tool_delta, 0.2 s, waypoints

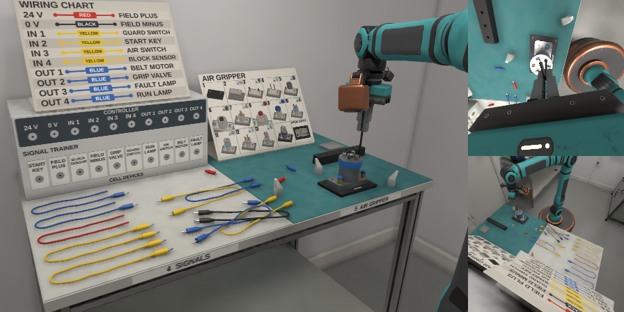R 363 304 1061, 0 100 0, 77 0 -63, 4. Base. Camera 485, 1 35 94, 100 -2 0

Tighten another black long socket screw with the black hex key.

R500500503500500496496 B500500500
